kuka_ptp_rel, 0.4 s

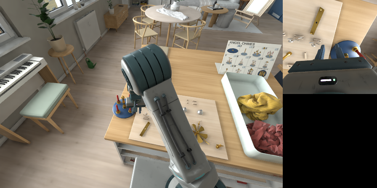R joints -50 38 -19 112 21 34 2, 446 274 105, 0 0 -100, -26 97 0, 34. Torso joints 613. Base. Head 10 48. Camera 1 164 782, 66 12 -74, 17 -99 0

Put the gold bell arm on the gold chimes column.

PTP_REL {A1 -0.82, A2 -0.43, A3 -1.43, A4 7.18, A5 5.66, A6 -5.50, A7 8.40}
